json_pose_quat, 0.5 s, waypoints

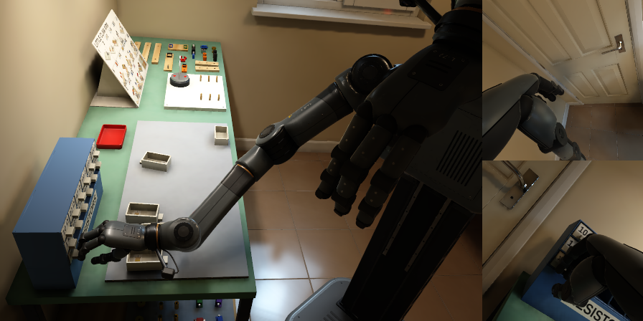R 766 -406 82, 59 -43 -68, 55 -40 73, 16, tips 16 30 123, 25 63 124, 6 63 124, -13 41 66. L 604 60 581, 0 0 -100, -100 0 0, 96, tips 17 13 122, 29 -106 123, 6 -107 125, -18 -107 121. Camera 923 182 812, -57 -55 -61, -75 65 11
{"right": {"position": [0.766, -0.406, 0.082], "rotation": [0.356, 0.816, 0.418, 0.182], "gripper": 0.016, "thumb": [0.016, 0.030, 0.123], "index": [0.025, 0.063, 0.124], "middle": [0.006, 0.063, 0.124], "ring": [-0.013, 0.041, 0.066]}, "left": {"position": [0.604, 0.060, 0.581], "rotation": [0.000, 0.707, -0.707, 0.000], "gripper": 0.096, "thumb": [0.017, 0.013, 0.122], "index": [0.029, -0.106, 0.123], "middle": [0.006, -0.107, 0.125], "ring": [-0.018, -0.107, 0.121]}}

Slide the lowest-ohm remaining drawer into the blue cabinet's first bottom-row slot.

{"right": {"position": [0.766, -0.407, 0.083], "rotation": [0.355, 0.816, 0.418, 0.183], "gripper": 0.017, "index": [0.025, 0.063, 0.125], "middle": [0.006, 0.065, 0.125]}, "left": {"position": [0.603, 0.060, 0.581], "rotation": [0.000, 0.706, -0.708, 0.000]}}
